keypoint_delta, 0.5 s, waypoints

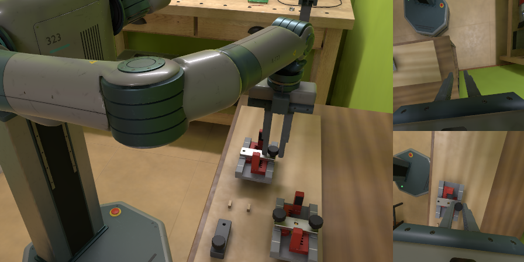R 169 525 649, 0 100 0, 97 0 -24, 24. L 298 422 1022, -1 100 0, 25 0 97, 33. Base. Camera 608, 0 59 81, 100 1 0

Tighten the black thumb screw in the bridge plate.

R500499499485500506514501499 L500500500 B500500500
